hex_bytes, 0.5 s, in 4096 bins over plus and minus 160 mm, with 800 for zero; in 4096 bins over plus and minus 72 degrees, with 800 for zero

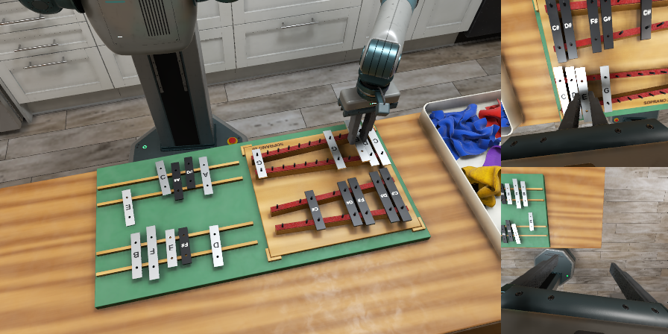R -658 586 577, 0 100 0, -100 0 -6, 128. L 253 837 674, 0 100 0, -98 0 -20, 21. Base. Camera 1727, -3 82 57, 100 3 0

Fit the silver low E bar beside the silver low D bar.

80080080080080080000080A8128B0800800800FFF800800800
